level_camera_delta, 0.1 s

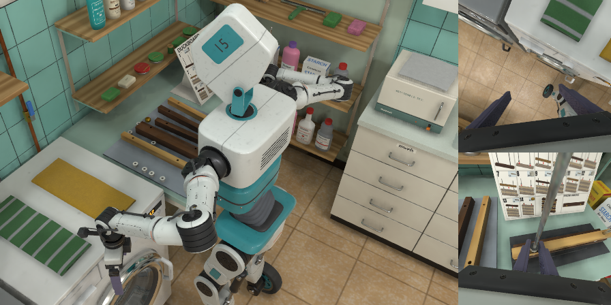R 125 1341 1756, -41 77 50, 78 0 63, 21. L -277 1307 771, 0 100 -1, -9 1 100, 128. Base. Camera 2254, 3 71 71, 100 -5 0

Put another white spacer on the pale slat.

R500501500500500500513 L500500500 B500500500
